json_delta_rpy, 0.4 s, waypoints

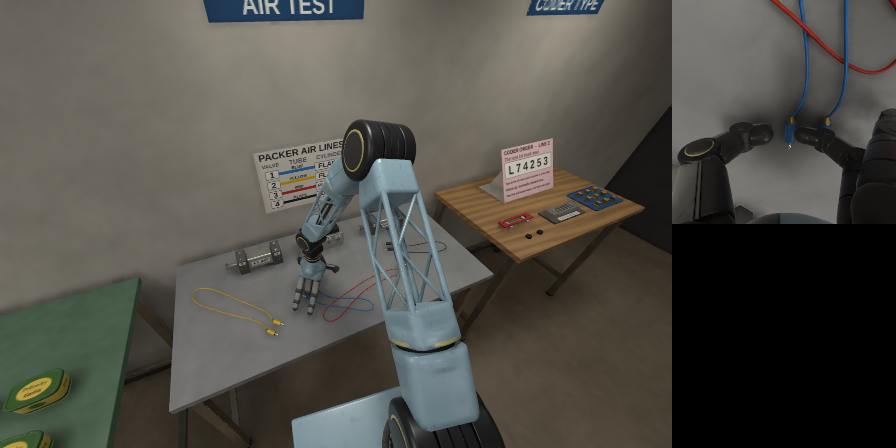R 671 99 15, -1 0 -100, -83 56 1, 24, tips 0 -25 158, 30 123 159, 0 23 160, -30 125 157. Base. Camera 22 182 915, 73 -19 -65, -26 -97 0

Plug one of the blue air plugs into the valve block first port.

{"arm": {"position": {"x": 6.8, "y": -5.7, "z": 0.0}, "rotation": {"roll": 0.0, "pitch": -0.1, "yaw": -0.1}, "thumb": {"thumb_x": 0.0, "thumb_y": -0.6, "thumb_z": -0.6}, "index": {"index_x": 0.0, "index_y": 2.7, "index_z": -2.6}, "middle": {"middle_x": 0.0, "middle_y": -0.3, "middle_z": -0.2}, "ring": {"ring_x": 0.0, "ring_y": 0.6, "ring_z": -0.6}}}
